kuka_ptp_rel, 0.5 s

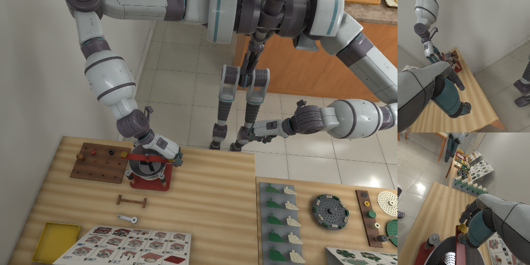R joints -36 110 22 115 129 -33 -61, 524 -347 189, 0 0 -100, 35 94 0, 27, tips 19 34 153, 34 81 154, 9 81 154. L joints 76 52 -75 133 85 -60 -15, 414 23 227, -2 -2 -100, 2 100 -2, 23, tips 21 -28 153, 22 -88 154, 9 -54 93. Torso joints 547. Base. Camera 916 -216 1113, -50 -2 -87, -9 100 3

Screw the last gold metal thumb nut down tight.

R: PTP_REL {A1 -10.67, A2 6.17, A3 10.39, A4 -8.68, A5 8.39, A6 -20.99, A7 -31.91}
R: GRIP(21.8)
R: SET_thumb({thumb_x 1.1, thumb_y 5.1, thumb_z 0.0})
R: SET_index({index_x 0.0, index_y -4.1, index_z 0.0})
R: SET_middle({middle_x 0.0, middle_y 2.2, middle_z 0.1})
L: PTP_REL {A1 -0.16, A2 -0.20, A3 -0.22, A4 0.21, A5 -0.47, A6 0.00, A7 0.49}
L: GRIP(23.3)
SET_torso({t1 1.3})
